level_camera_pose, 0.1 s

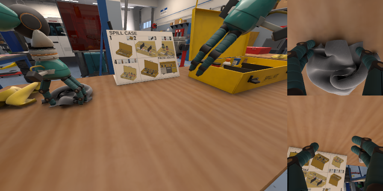R 173 63 285, -30 91 30, -71 0 -71, 70, tips 0 -44 146, 12 43 147, -12 43 147. L -289 196 306, 1 100 0, -99 1 -12, 90, tips 0 54 148, 12 -50 149, -12 -55 148. Base. Head 0 30. Camera 1065, 0 50 87, 100 0 0
R543516321470591530429500429070t500500500i500500500m500500500 L428549326501600500401501488090t500500500i500500500m500500500 B500500500 E500500

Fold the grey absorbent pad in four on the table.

L428550326503600500401503487080t500493500i500503499m500507500
